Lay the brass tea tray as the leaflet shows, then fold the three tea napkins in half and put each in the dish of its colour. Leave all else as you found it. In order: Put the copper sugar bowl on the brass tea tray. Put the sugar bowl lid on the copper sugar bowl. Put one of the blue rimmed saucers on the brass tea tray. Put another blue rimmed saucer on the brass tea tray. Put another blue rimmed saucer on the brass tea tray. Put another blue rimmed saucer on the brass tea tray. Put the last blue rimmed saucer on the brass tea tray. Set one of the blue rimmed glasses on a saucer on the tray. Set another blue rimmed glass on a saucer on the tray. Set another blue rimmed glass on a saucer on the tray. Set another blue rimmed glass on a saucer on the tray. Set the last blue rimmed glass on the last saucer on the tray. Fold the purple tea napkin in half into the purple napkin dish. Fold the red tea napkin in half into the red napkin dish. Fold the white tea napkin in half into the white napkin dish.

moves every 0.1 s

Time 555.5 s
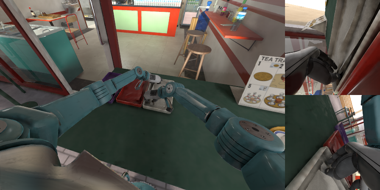C546 R515628363505591540403495524012t515533624i521560625m504560625e563565277 L528628409519576562402514514013t515468625i521440625m504440626e457577327 E528546

Ri500499500 Lt500498500
Rt500501500
R500498500t500497500i500502500m500503500 L499498500t500502500i500498500m500497500
R500496501i500503500 L498497500
R499493501t500495500i500505500m500505500 L497494500t500505500i500496500m500495500
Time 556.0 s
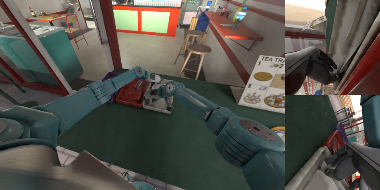C546 R515627364505591540403495525016t515531624i521562625m504563625e563565277 L527627409519576562402514514016t515469625i521438625m504438625e456577327 E528546

R497490500 L497490500i500496500e489495503
R498487499t500496500i500504500m500504500 L497486499t500504500i500496500m500496500e487493504
R501485497500500501500 L498485497
R503485496t500497500i500503500m500503500 L500484495499500501500t500503500i500497500m500497500
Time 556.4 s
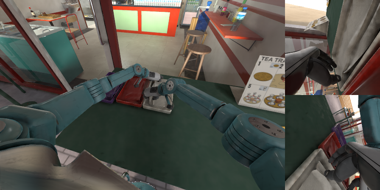C546 R515621363505591540403494525024t515527624i521566625m504567625e566562278 L526622408519576562402513514024t515473625i521434625m504433626e452575328 E528546

R503485496499500502500 L501485495
R505483494498500503500t500497500i500503500m500502500 L503482493498501502500t500503500i500497500m500497500
R510479491496499504500 L506479490496502503500
R514476488495499504500t500497500i500503500m500502500e525486497 L509475487495502503500t500503500i500497500m500498500
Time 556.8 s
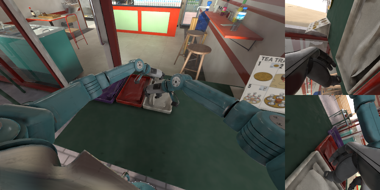C546 R518613360501593537403491524030t515525624i521569625m504569625e574559277 L528614405518579558402511515030t515475625i521431625m504431626e448571330 E528546

R515475487494499505500 L511476485495502503500
R514476487494499505500t500498500i500502500m500503500 L511476485495502503500t500503500i500498500m500498500
R514476487494499505500 L511476485495502504500
R511482490496500504500 L508481489496502503500
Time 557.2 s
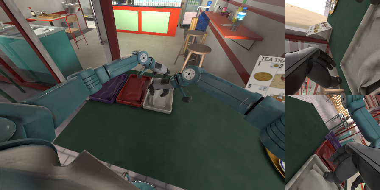C546 R524603354494595530404487524034t515523624i521572625m504572625e584554276 L533604398515584552402507517034t515478625i521429625m504429626e449566332 E528546

R506490495498500502500 L504490494
hold
L500500500499500500500
hold
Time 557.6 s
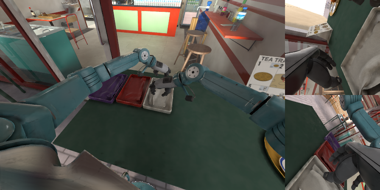C546 R524602354493596529404486524034t515523624i521572625m504572625e586553275 L533603397515585551402507518035t515478625i521429625m504428626e449565333 E528546

hold
R506506503499500497500t500496500i500503500m500503500
R513513507498500494500
R516516508498500492500t500493500i500507500m500506500
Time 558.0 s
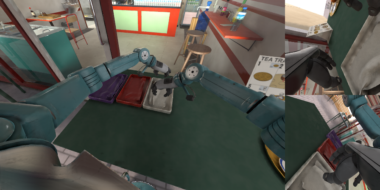C546 R528605355498596527403492524040t515520624i521574625m504575625e584554276 L533603397515585551402507518035t515478625i521429625m504428626e450564333 E528546

R516515508498500492500t500497500i500503500m500502500
R515515508498500492500t500493500i500507500m500507500
R515515508498500492500t500498500i500502500m500502500
R514515508498500491500t501493500i500507500m500507500
